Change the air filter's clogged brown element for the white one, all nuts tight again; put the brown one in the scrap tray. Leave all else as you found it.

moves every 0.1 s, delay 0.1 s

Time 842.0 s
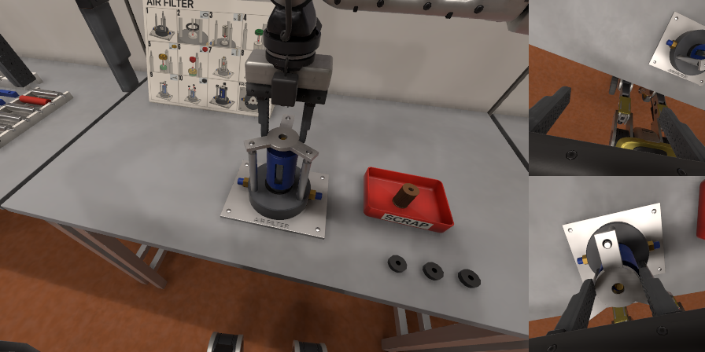C551 R509564325500600500598500479055e575509297 L449531307500600500600500491110e395478259 E505550

R499502500
R500503500
hold
R501502500
R501503500
R500505501
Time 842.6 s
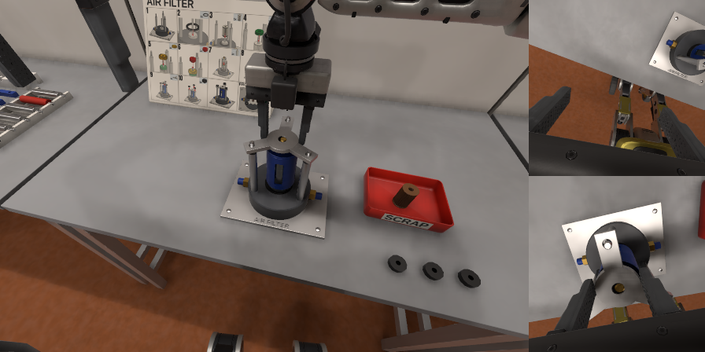C551 R509565325500600500598500479055e575510297 L449531307500600500600500491110e395478259 E505550

R500500500
hold
hold
hold
hold
hold
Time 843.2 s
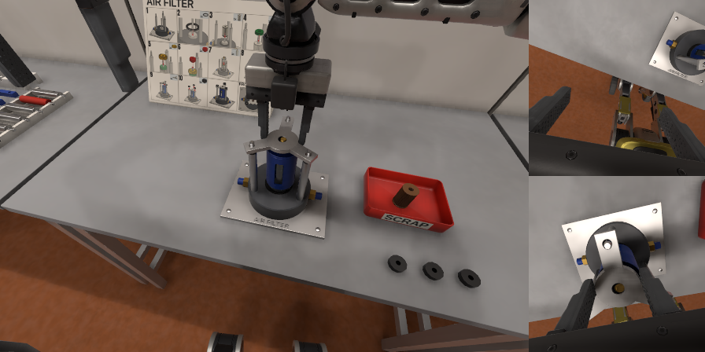C551 R509566325500600500598500479055e575510297 L449531307500600500600500491110e395478259 E505550

R501499501
hold
R501500500
hold
R501501500
R500502499
R500502499
R500502500
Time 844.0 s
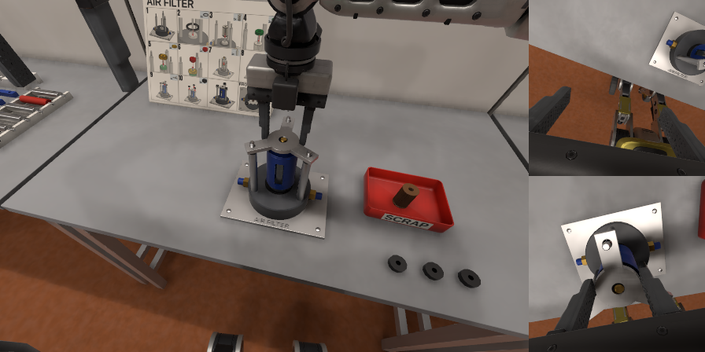C551 R509566325500600500598500479055e575510297 L449531307500600500600500491110e395478259 E505550

R500502500
R500502501
hold
R500501500
R500502500
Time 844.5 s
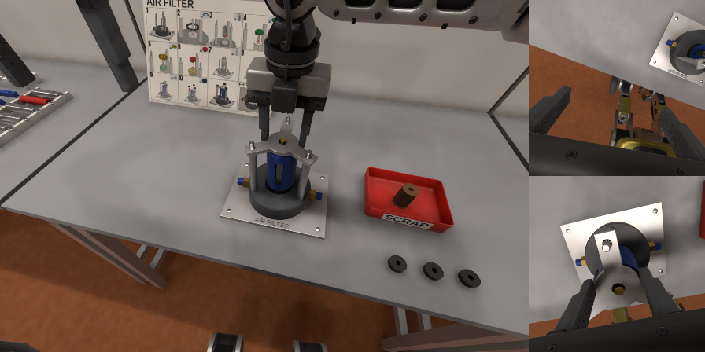C551 R509567325500600499598500479055e575510297 L449531307500600500600500491110e395478259 E505550

R500502500
R500502500
hold
hold
R500501500500500500515
R500501500500500500513
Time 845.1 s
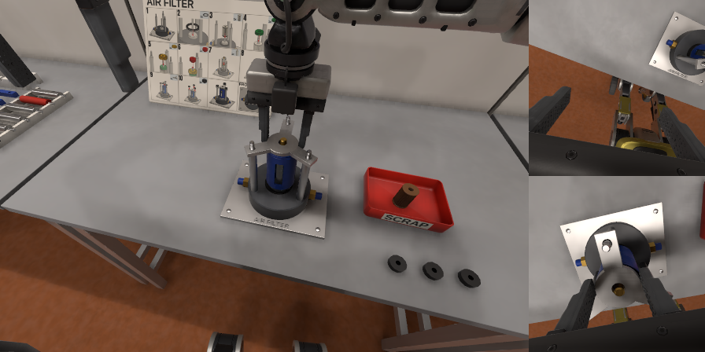C551 R509567325500600500598500479055e575511297 L449531307500600500600500491110e395478259 E505550

R500500500
hold
hold
hold
hold
R500495499
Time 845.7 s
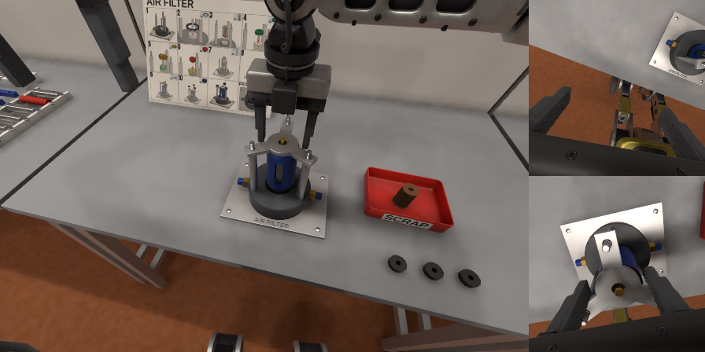C551 R509567325500600500598500479068e575511297 L449531307500600500600500491110e395478259 E505550

R499490499
R499485501
R499482502
R501478499
R506477494
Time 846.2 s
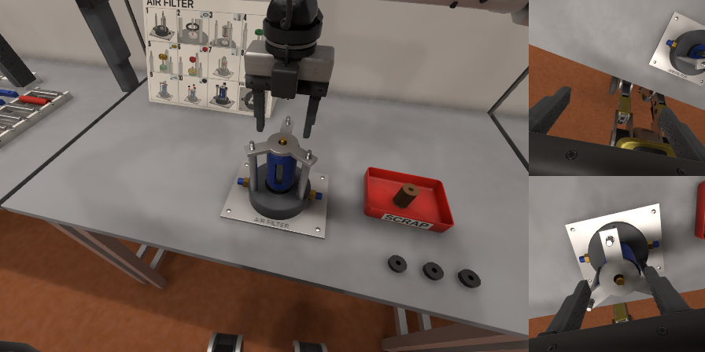C551 R508560325500600500598500479068e575508297 L449531307500600500600500491110e395478259 E505550

R517483486
R527491478
R535497473
R538500471e541498479
R538502470
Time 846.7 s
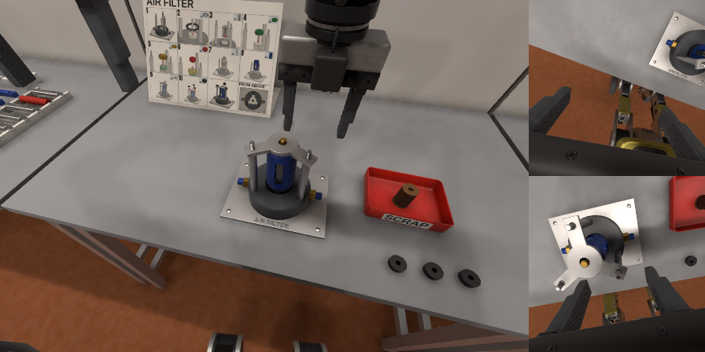C551 R521554315500600500598500479068e586505291 L449531307500600500600500491110e395478259 E505550

R538504469
R540507471
R542509474
R541511476
R539513477
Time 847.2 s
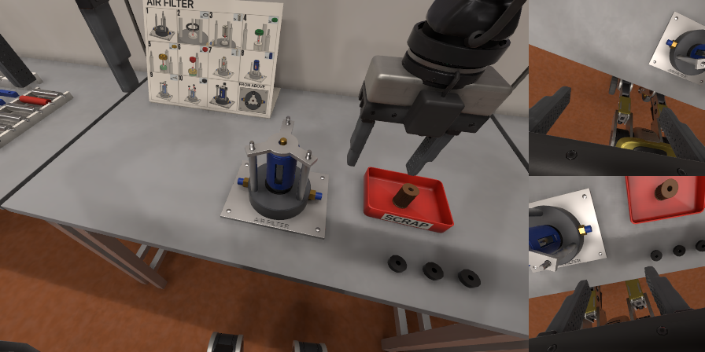C551 R543557300499600500598501479068e608508276 L449531307500600500600500491110e395478259 E505550

R539515480e530514461
R541518482500501499500
R541519484
R541520484
R540521484499500500500
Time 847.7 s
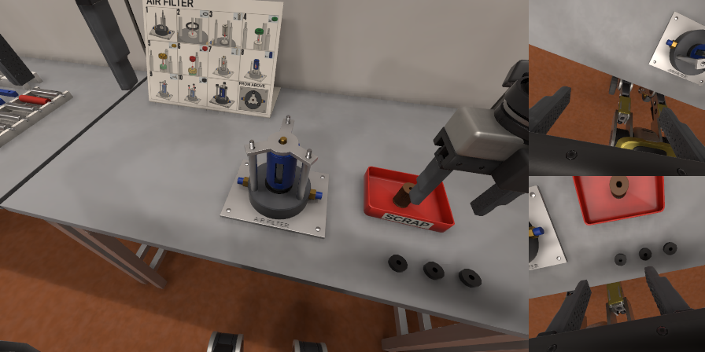C550 R567566292500600501598500478068e627517257 L452530309500600500600500492110e398478261 E505550

R539523483
R537525483
R535527483
R528529487
R521530490
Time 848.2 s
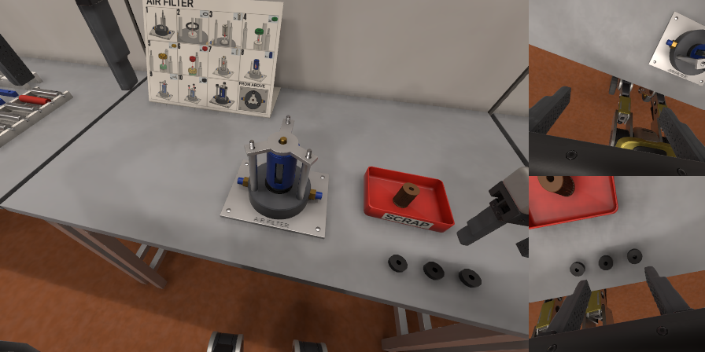C550 R587579283499600500598501478068e633528230 L452530309500600500600500492110e398478261 E505550

R514529493
R510527495
R506524497
R503520498
R501514499
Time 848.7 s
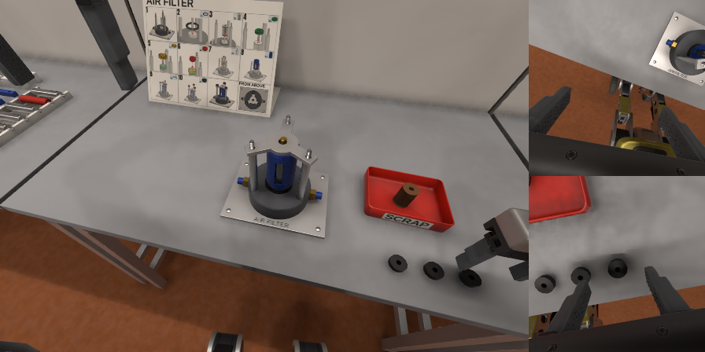C550 R593594280500600500598500478068e632530221 L452530309500600500600500492110e398478261 E505550

R500510500
R499507500
R500505500
hold
hold
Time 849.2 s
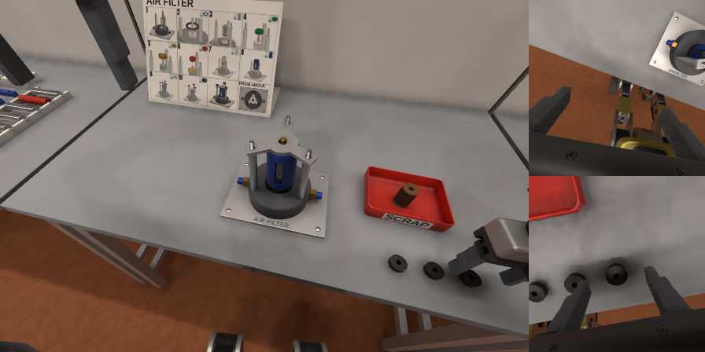C550 R593598280500600500598500478068e633530222 L452530309500600500600500492110e398478261 E505550

hold
R499504499500501500470
R499508498
R500511499500500500500
R500511500
R499509500
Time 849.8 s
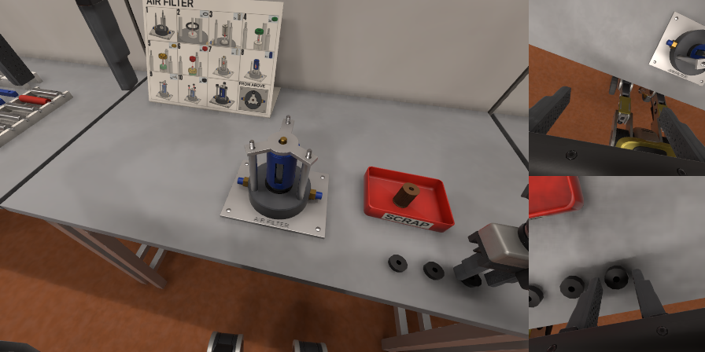C550 R592602280500600500597500478038e633530222 L452530309500600500600500492110e398478261 E505550

R500506499
R500503499
R500501500
hold
hold
R500500500500500500477
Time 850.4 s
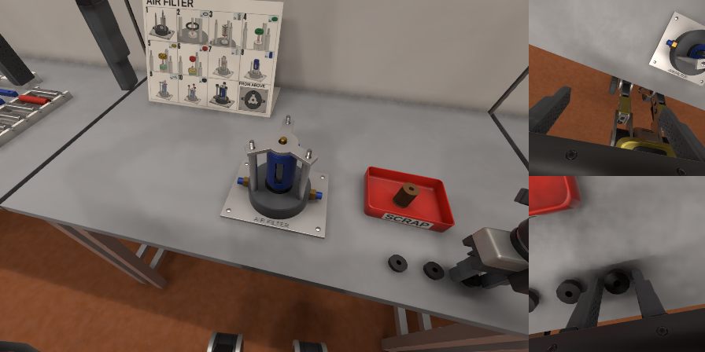C550 R592604279500600500597500478038e633530223 L452530309500600500600500492110e398478261 E505550

hold
hold
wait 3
R500496500
R500492499
R499489499
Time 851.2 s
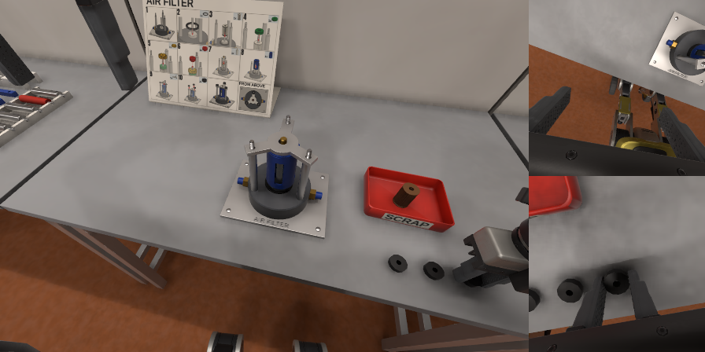C550 R592603279500600500597500478029e633530223 L452530309500600500600500492110e398478261 E505550

R499487500
R500484500
R499481500
R499477501
R500473502
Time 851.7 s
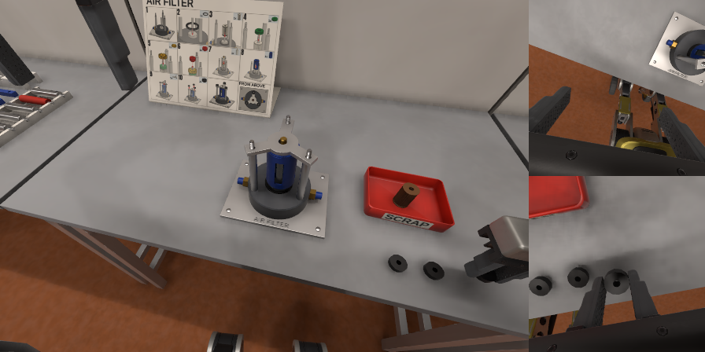C550 R592595279500600500597500478029e632530221 L452530309500600500600500492110e398478261 E505550

R500468502
R498464501
R496461502
R493459504
R488461508
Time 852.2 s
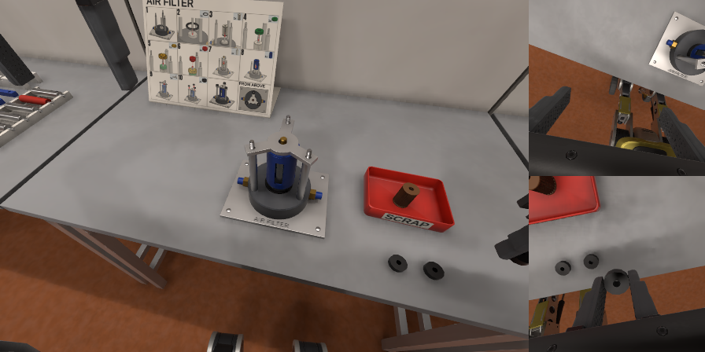C550 R591576280500600500597500478029e633529221 L452530309500600500600500492110e398478261 E505550

R483464513
R478468518e498482540
R473471521
R470476524
R468482526e488479545
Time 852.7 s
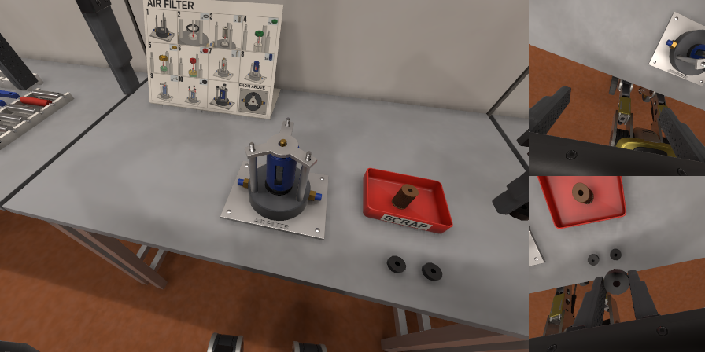C551 R577559287500600500597500477029e630523238 L449532307500600500600500491110e395478259 E505550

R467486526
R467489525
R467494526
R466499527
R465501527e475488535
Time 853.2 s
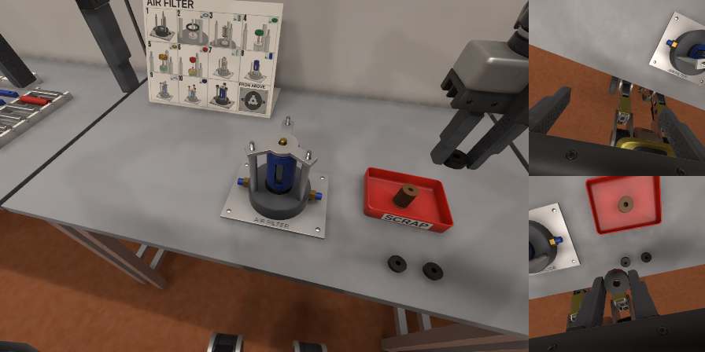C551 R561552299500600499597500477029e620513261 L449531307500600500600500491110e395478259 E505550

R465500526
R466500526
R466501527
R466501528
R465500528
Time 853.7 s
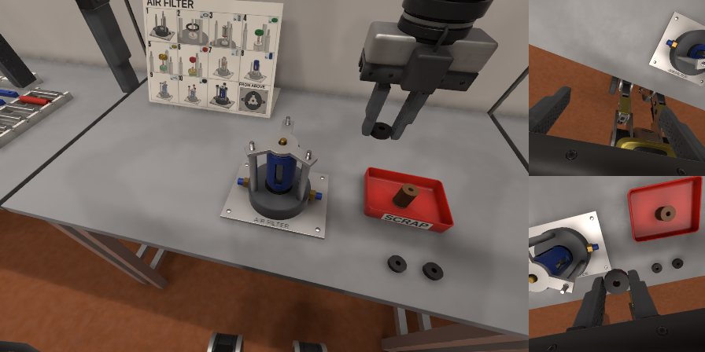C551 R541553315500600499597500477029e605508280 L449531307500600500600500491110e395478259 E505550

R465500525
R466499522e466494519
R470499521
R473500520
R475501517
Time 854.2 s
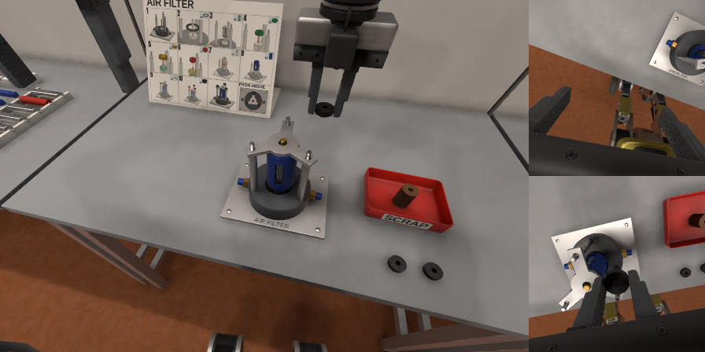C551 R523553328500600499597500477029e587506291 L449531307500600500600500491110e395478259 E505550

R477501516
R481502514
R485505512
R490508508
R495509505
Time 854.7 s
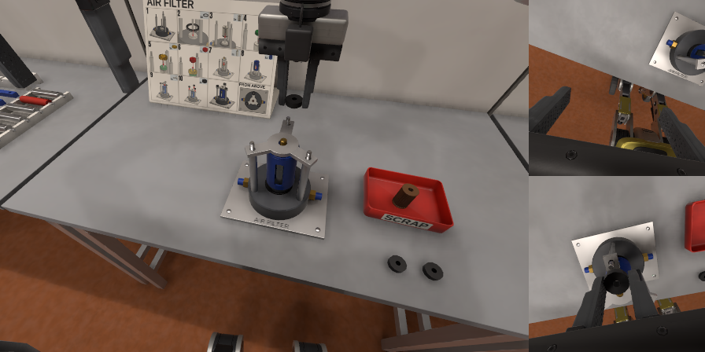C551 R512554335500600500597500477029e573507297 L449531307500600500600500491110e395478259 E505550

R498508502
R499507501
R500506500
R500505500
R500503500
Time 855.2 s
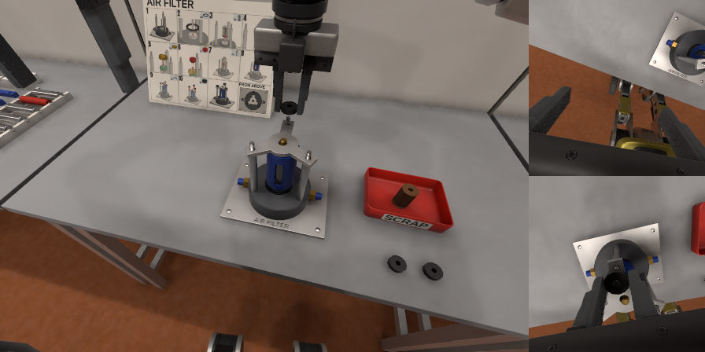C551 R511558336500600500597500478029e572509297 L449531307500600500600500491110e395478259 E505550

hold
R500500500
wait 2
R500501500
R500502500
R500503500
R500503500
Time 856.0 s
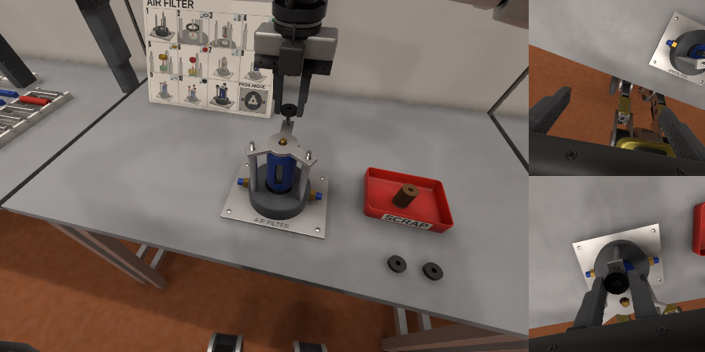C551 R511559336500600500597500478029e572510298 L449531307500600500600500491110e395478259 E505550

R500503500
hold
R500502500
R500503500
R500503500
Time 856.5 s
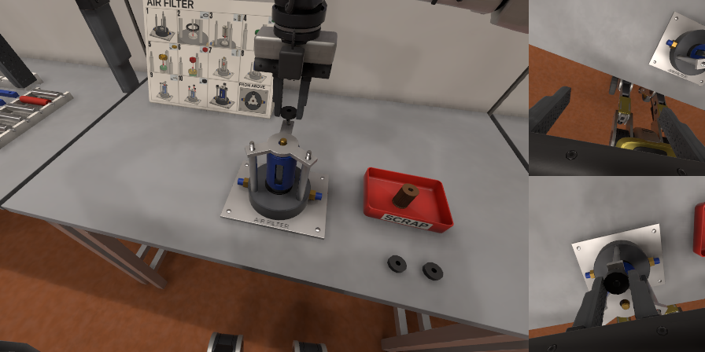C551 R511561336500600500597500478029e572510298 L449531307500600500600500491110e395478259 E505550

R500502500
R500502500
R500503500
R500503501
R500503501
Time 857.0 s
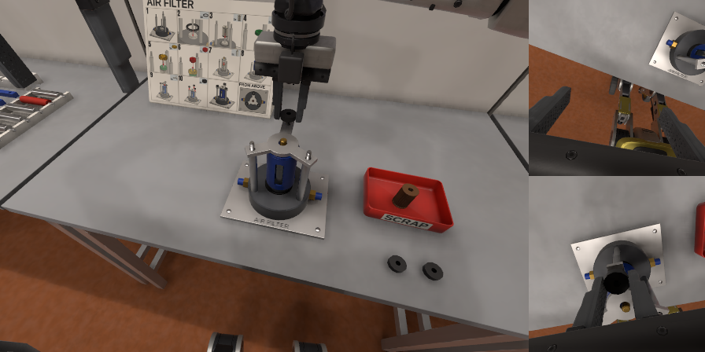C551 R511562336500600500597500478029e572511298 L449531307500600500600500491110e395478259 E505550

R500503500
hold
R501501500
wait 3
R500500500
R500501501
hold
R500500500
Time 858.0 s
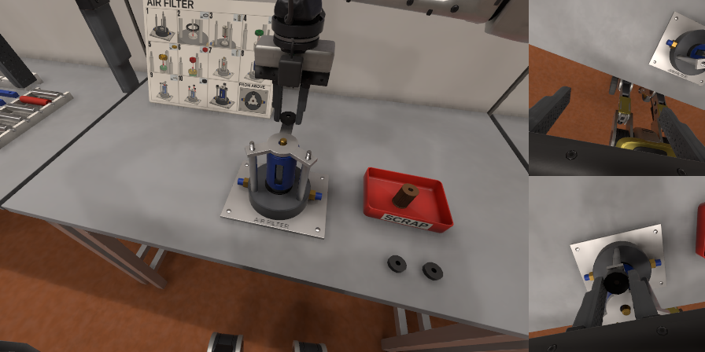C551 R511563336500600500597500478029e572512298 L449531307500600500600500491110e395478259 E505550

hold
hold
R500500501
hold
hold
R500500501500500500506
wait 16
R500500501500502500500
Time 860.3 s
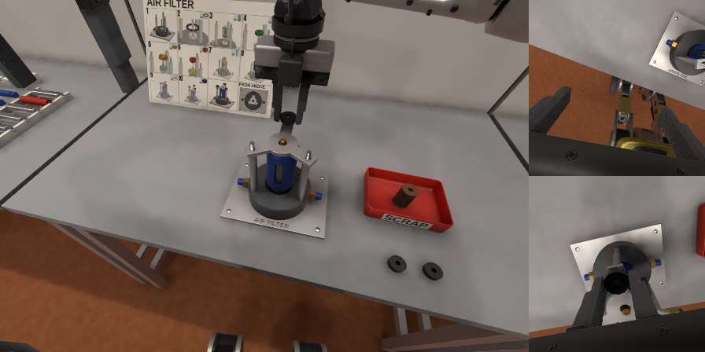C551 R511563336500600500597500478029e572512298 L449531307500600500600500491110e395478259 E505550

R500500501500508500500
R500500501500513500500
R500500501501515500500
R500500501501516500500
R501500501500516500500
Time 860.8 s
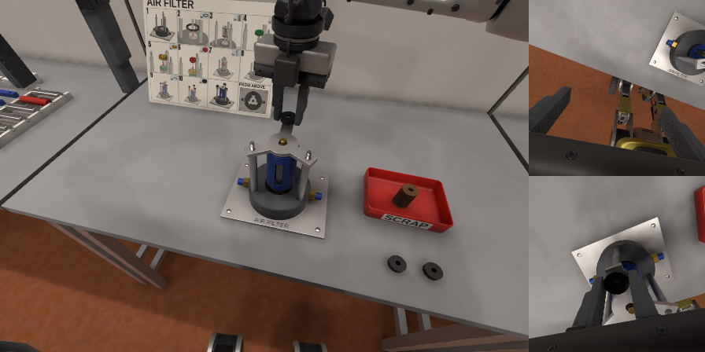C551 R511563336500600500592500460029e572511298 L449531307500600500600500491110e395478259 E505550

R501500501500516500500
R500500501500516500500
R500500501500516500500
R500500501500516500500
R500500501500516500500
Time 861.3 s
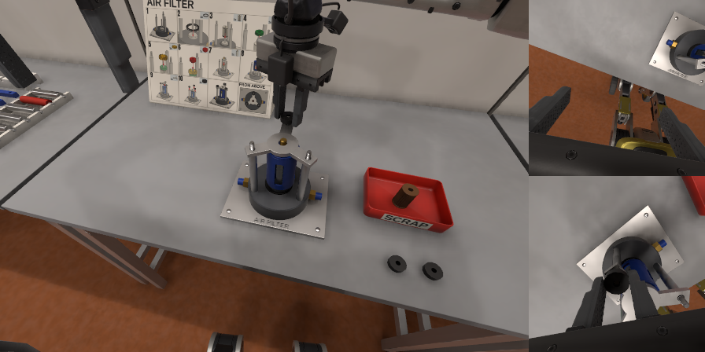C551 R511563336500600500576500435029e572511298 L449531307500600500600500491110e395478259 E505550

R500500501500516500500
R500500501500516500500
R501500501500515500500
R501500501500515500500
R500500501500516500500
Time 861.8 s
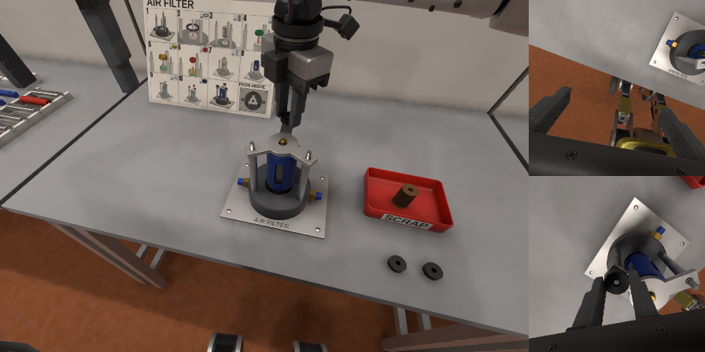C551 R511563337500600500557500418029e572510298 L449531307500600500600500491110e395478259 E505550

R500500501500516500500
R500500501500516500500
R500500501500514500500
R500500501500508500500
hold
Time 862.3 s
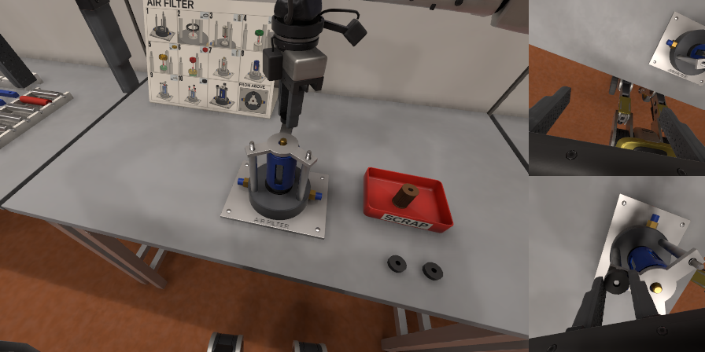C551 R511564337499600500530500405029e572509298 L449531307500600500600500491110e395478259 E505550

hold
R500500501500505500500
R500500501500519500500
R500500501500532500500
R500500501500537500500
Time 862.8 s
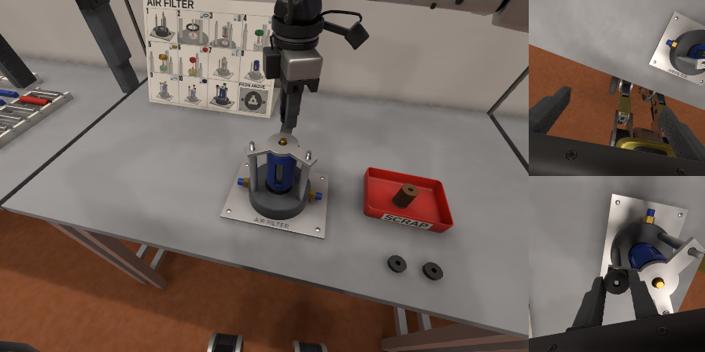C551 R511564337499600500511500401029e572509298 L449531307500600500600500491110e395478259 E505550

R500500501500538500500
R501500501500539500500
R501500501500539500500
R501500501499539500500
R500501501499538500500
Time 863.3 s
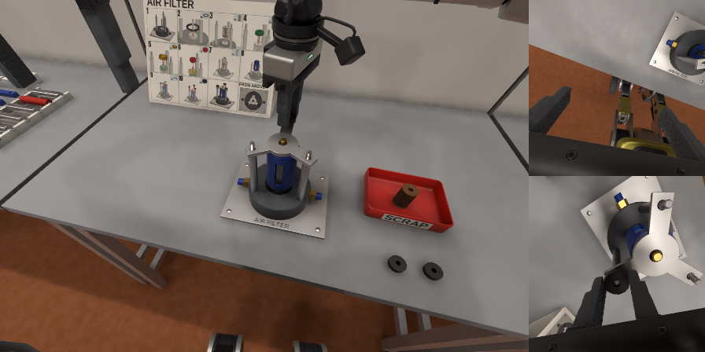C551 R511564337500600500444500417029e572507297 L449531307500600500600500491110e395478259 E505550

R500501501500538500500
R500501501500539500500
R501501501500539500500
R501501501500538500500
R500500501500538500500
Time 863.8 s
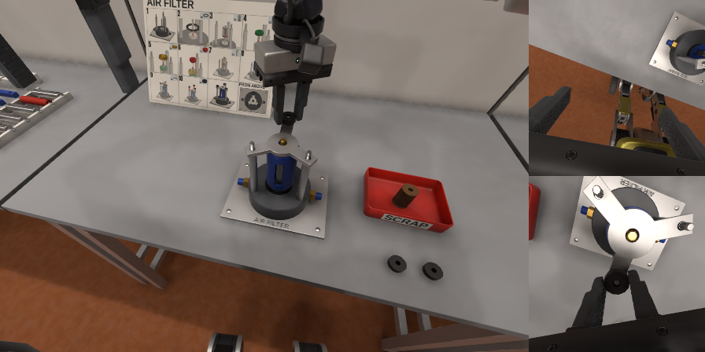C551 R511564337500600500406499467029e571505297 L449531307500600500600500491110e395478259 E505550

R500500501500539500500
R500500501500539500500
R500500501500539500500
R500500501500538500500
R500500500500538500500
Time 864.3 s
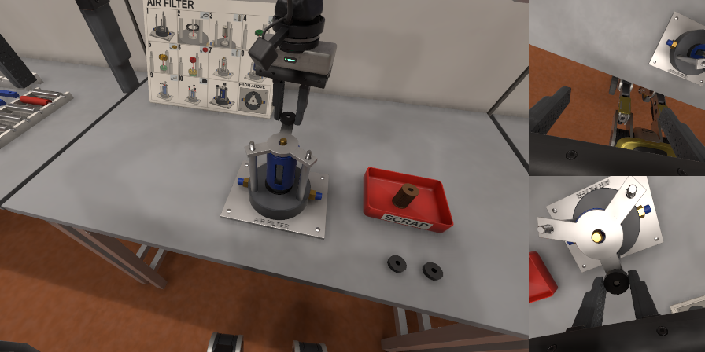C551 R511564337500600500407500537029e571503296 L449531307500600500600500491110e395478259 E505550

R500500500500539500500
R500500500500539500500
R500500501500538500500
R500501501500538500500
R500501501500538500500
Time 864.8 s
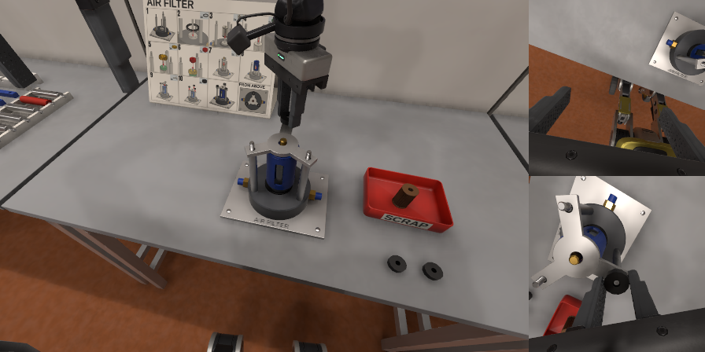C551 R512564337500600500460500592029e570499295 L449531307500600500600500491110e395478259 E505550

R500501501500538500500
R500501501500538500500
R500501501500538500500
R500501501499533500500
R500501501499518500500
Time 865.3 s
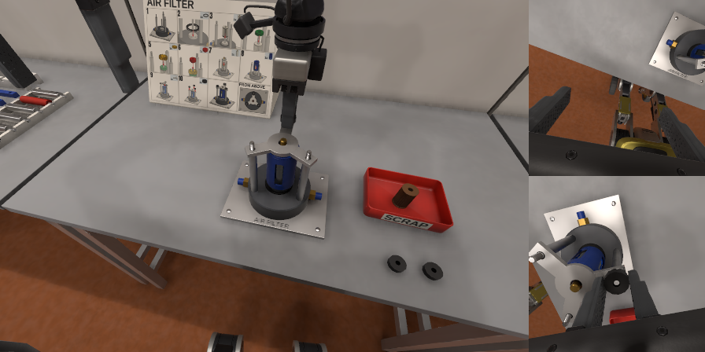C551 R512564337500600500522500597029e568496293 L449531307500600500600500491110e395478259 E505550

R500500501500505500500
hold
hold
R500500500500500500516
hold
hold
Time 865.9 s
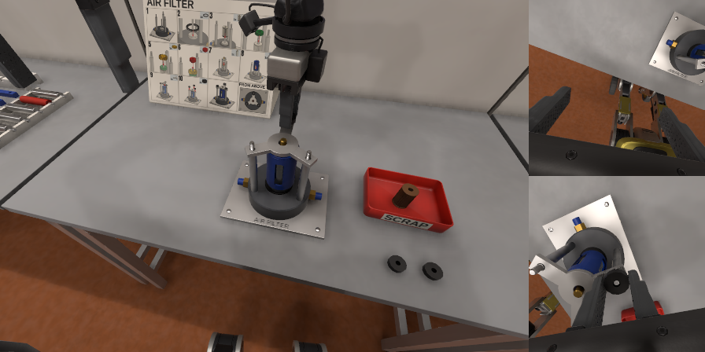C551 R512564337500600500538500592029e567495293 L449531307500600500600500491110e395478259 E505550

hold
hold
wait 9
R500500500500496500500
R500500500500485500500
R500500500500474500500
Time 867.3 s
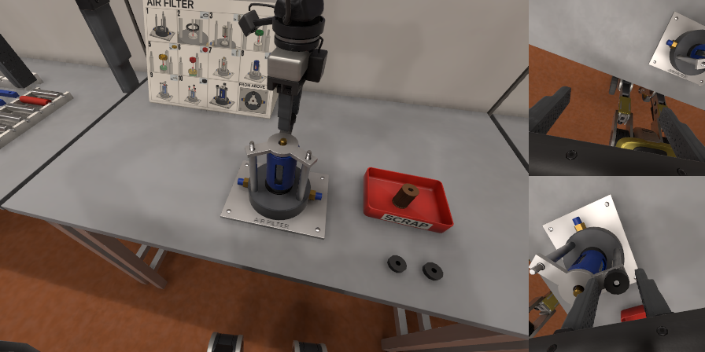C551 R512564337500600500536500593045e568495293 L449531307500600500600500491110e395478259 E505550

R500500501500469500500
R499500501500469500500
R499501500500469500500
R499500500500469500500
R500500499500469500500
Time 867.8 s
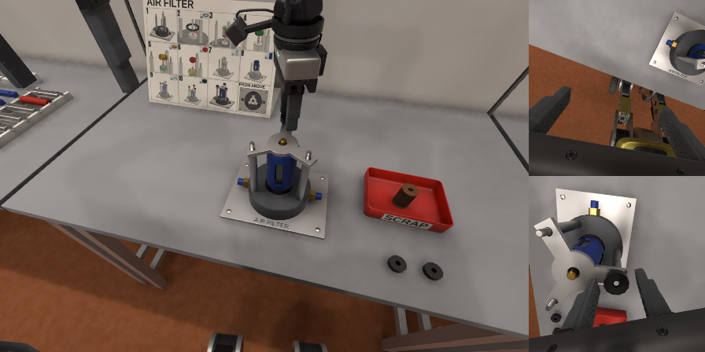C551 R511564337500600500483500599045e569498294 L449531307500600500600500491110e395478259 E505550

R500500500500469500500
R500500500500469500500
R500500500500469500500
R501500500500469500500
R500500500500469500500
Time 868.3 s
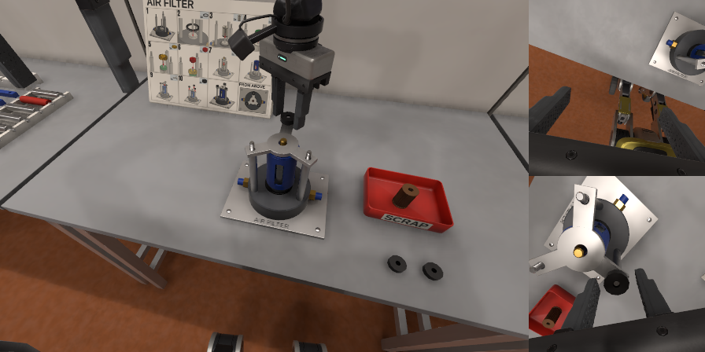C551 R511564337500600500432500573045e570501295 L449531307500600500600500491110e395478259 E505550

R500500500500469500500
R500500499500469500500
R500500500500469500500
R500500500500469500500
R499500500500469501500
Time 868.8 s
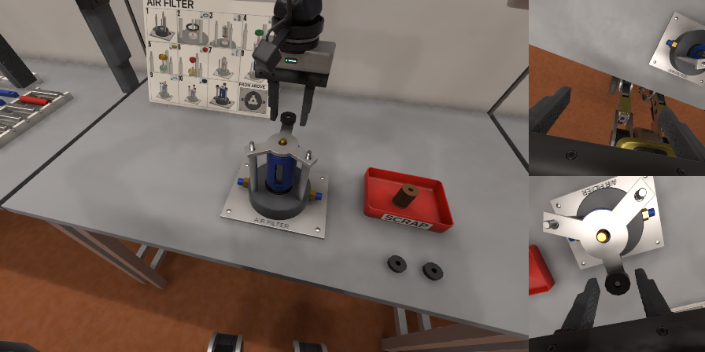C551 R512564337501600500403501523045e571504296 L449531307500600500600500491110e395478259 E505550

R500501500500469500500
R500500500500469500500
R500500500500469500500
R500500501500469500500
R500500501500469500500
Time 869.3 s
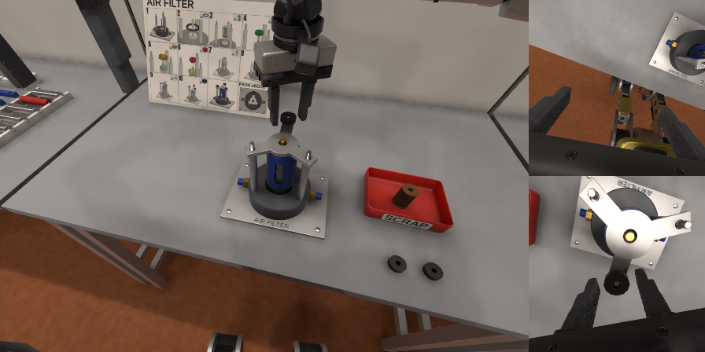C551 R511564337500600500406500466045e572507297 L449531307500600500600500491110e395478259 E505550

R500500500500469500500
R500500500500469500500
R500500500500469501500
R500500500500469501500
R500500500500473500500
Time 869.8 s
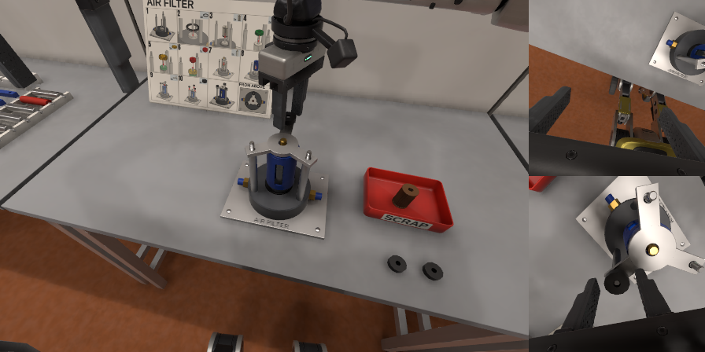C551 R511564337500600500435500424045e572509298 L449531307500600500600500491110e395478259 E505550

R500500500500484500500
hold
hold
hold
hold
hold
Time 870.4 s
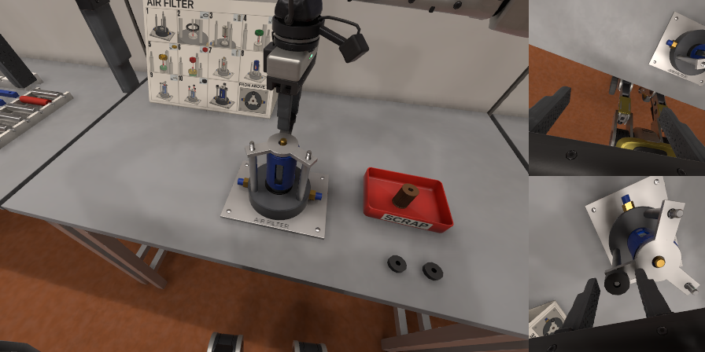C551 R511564337500600500462500407045e572510298 L449531307500600500600500491110e395478259 E505550

hold
R500500500500500500496
hold
R500500500500500500496
R500500500500500500496
R500500500500500500496
R500500500500500500496
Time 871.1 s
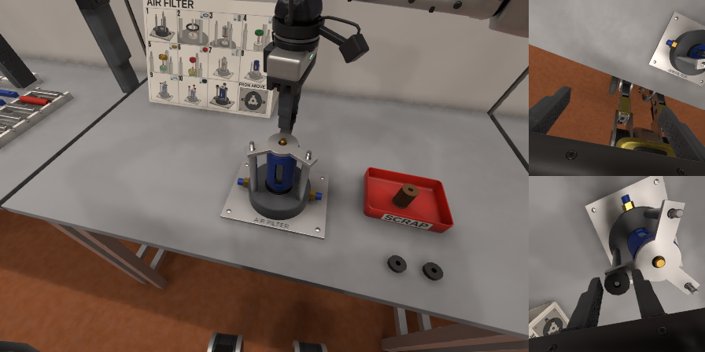C551 R511564337500600500462500407037e572510298 L449531307500600500600500491110e395478259 E505550

R500500500500500500496
R500500500500500500496
R500500500500500500496
R500500500
R500500500500500500496
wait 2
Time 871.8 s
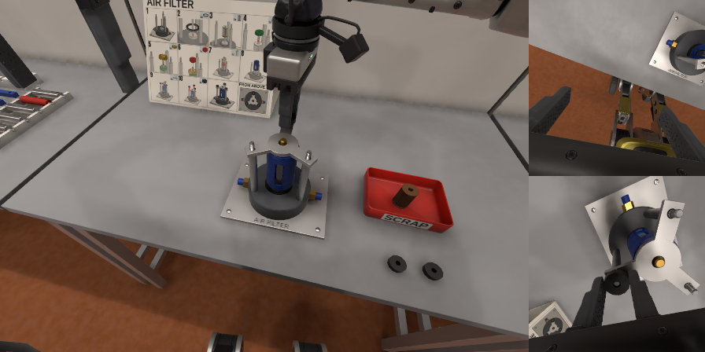C551 R511564337500600500462500407029e572510298 L449531307500600500600500491110e395478259 E505550

hold
hold
R500500500500500500506
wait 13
R500500500500505500500
R500500500500520500500
R500500500500534499500
R500500500500539499500
R500500500500540500500
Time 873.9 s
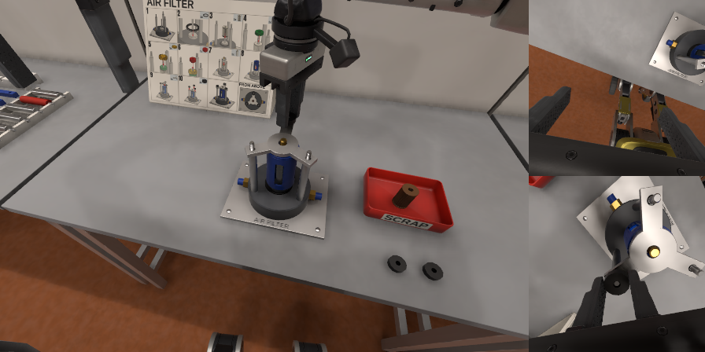C551 R511564337500600500439500421029e572510298 L449531307500600500600500491110e395478259 E505550

R500500500500540500500
R500500500500540500500
R500500500500540500500
R500500500500541500500
R500500500500541500500
